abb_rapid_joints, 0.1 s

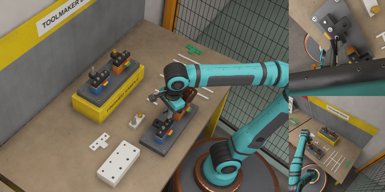R joints -30 -26 116 0 89 152, 350 166 161, 0 1 -100, 85 -53 0, 6. Camera 147 1043 1292, 22 -62 -76, -91 -41 7
MoveAbsJ [-29.5,-25.6,116.3,0.4,89.1,151.8], vmax, fine, tool0;
g_MoveTo 5.6;

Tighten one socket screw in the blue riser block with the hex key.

MoveAbsJ [-29.7,-25.5,116.3,0.2,89.4,166.7], vmax, fine, tool0;
g_MoveTo 0.0;
